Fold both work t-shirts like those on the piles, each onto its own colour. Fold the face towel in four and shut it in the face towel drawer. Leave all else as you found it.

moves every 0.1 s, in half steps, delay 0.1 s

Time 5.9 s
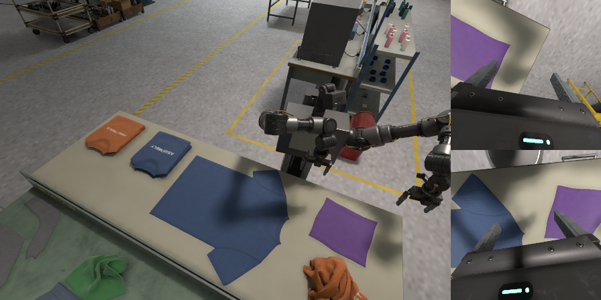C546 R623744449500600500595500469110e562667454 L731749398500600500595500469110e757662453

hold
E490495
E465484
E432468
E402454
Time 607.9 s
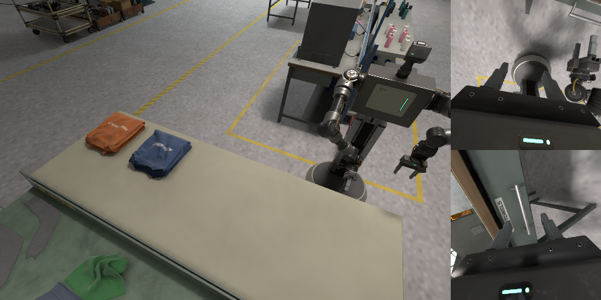C546 R702815472463555425525584549073e664736528 L762765461499600500411500545070e813667442

R510484566504500500507
R509488555503500498500
R505492544
R502496524
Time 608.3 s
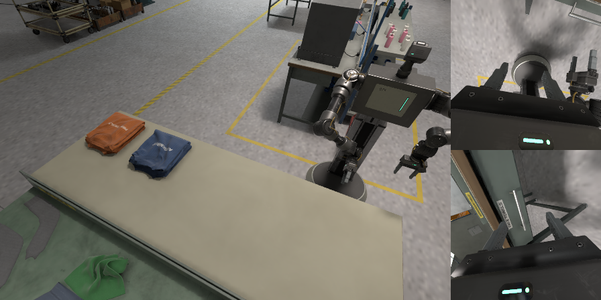C546 R703812484463557427526582551080e659738532 L762765461499600500411500545070e813667442

hold
hold
hold
hold
E498499
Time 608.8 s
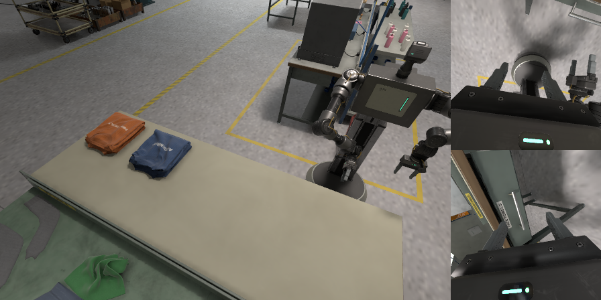C546 R703812485463557427526582551080e659738533 L762765461499600500411500545070e813667442

E483492
E454477
E420460
E389445
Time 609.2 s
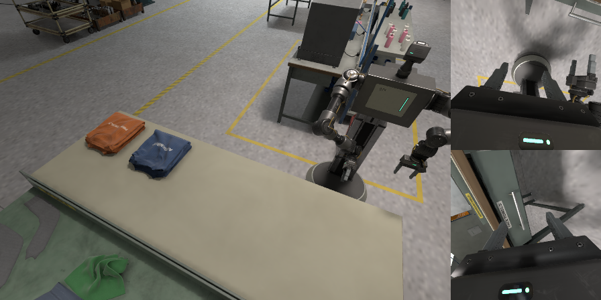C546 R704812485463557427525582551080e659738533 L762765461499600500411500545070e813667442

E372436
E368434
E380440
E407453
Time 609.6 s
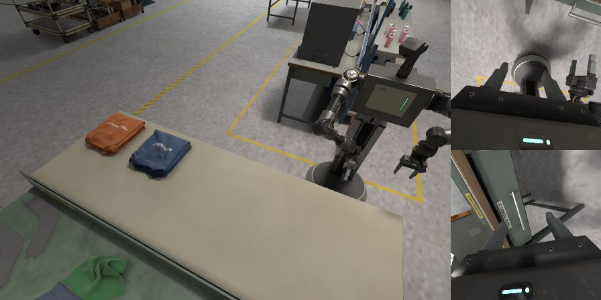C546 R703812485463557427526582551080e659738533 L762765461499600500411500545070e813667442

E443472
hold
hold
hold
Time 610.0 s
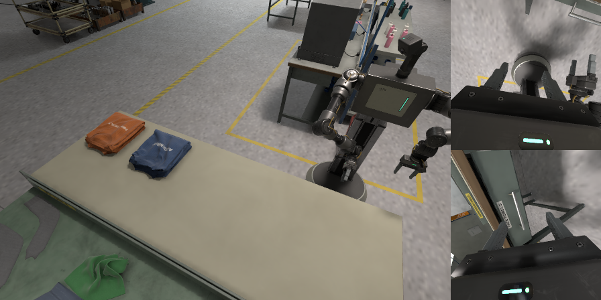C546 R703812485463557427526582551080e659738533 L762765461499600500411500545070e813667442

hold
hold
hold
hold
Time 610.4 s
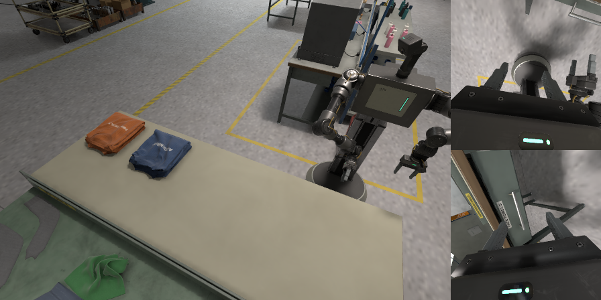C546 R703812485463557427526582551080e659738533 L762765461499600500411500545070e813667442

hold
hold
hold
hold
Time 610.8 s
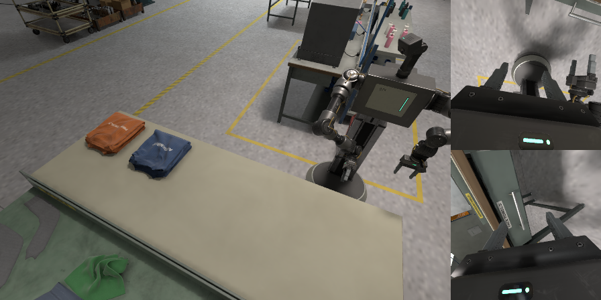C546 R703812485463557427526582551080e659738533 L762765461499600500411500545070e813667442

done
